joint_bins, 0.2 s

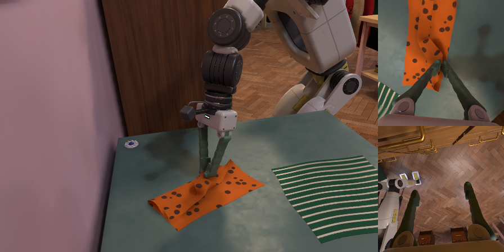R joints 21 127 -56 144 -21 -14 116, 182 -529 885, -2 0 -100, 0 -100 0, 124. L joints -16 128 -5 93 -26 10 -31, 538 677 899, 21 13 -97, 44 -90 -3, 1. Torso joints 430. Camera 629 1288 1337, -8 -89 -45, -99 13 -8

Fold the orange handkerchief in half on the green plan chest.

128 128 127 127 128 129 127 255 147 125 122 136 118 128 141 0 128
